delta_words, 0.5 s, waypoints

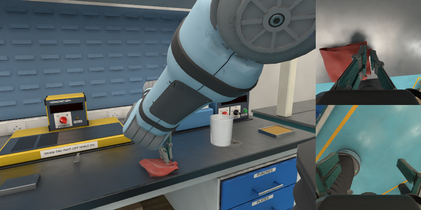R 833 178 411, 0 100 0, 93 0 -37, 120. L 18 316 644, 14 99 7, 89 -15 44, 8. Camera 339, -1 21 98, 100 4 0

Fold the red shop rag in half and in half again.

R right 0 L right 4 down 4 away 3 tipnear 8 tipleft 17 open 1
